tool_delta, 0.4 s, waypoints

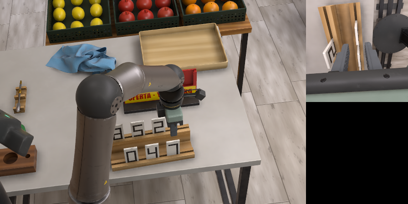R -4 1197 985, 0 100 0, 16 0 -99, 28. Camera 1356, -4 74 68, 100 6 0

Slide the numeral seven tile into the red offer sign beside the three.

R500499565500500499500
